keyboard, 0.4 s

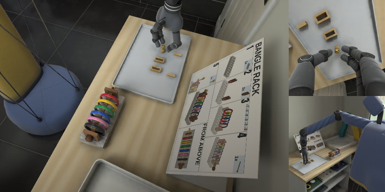R 124 631 622, 0 100 0, -70 0 72, 25, tips 0 -24 177, 15 23 178, -15 23 178. Base. Camera 678, 5 86 50, 100 -6 0

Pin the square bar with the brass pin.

> f1 x10 thumb 0 5 0 index 0 -6 0 middle 0 -4 0
